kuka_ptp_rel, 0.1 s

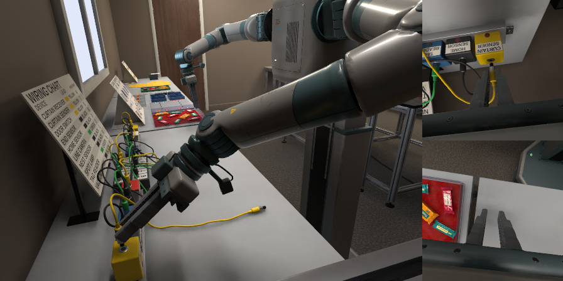R joints 89 86 -108 122 85 -82 36, 363 -495 129, -17 0 -99, 0 100 0, 24. L joints 77 65 -106 109 17 -42 84, 699 415 121, 77 0 -64, 0 100 0, 13. Torso joints 798. Base. Camera 624 841 447, -22 -90 -36, -96 26 -6

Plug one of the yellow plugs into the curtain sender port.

L: PTP_REL {A1 -0.68, A2 -0.02, A3 0.30, A4 -0.17, A5 -1.06, A6 0.25, A7 0.76}
L: GRIP(0.3)
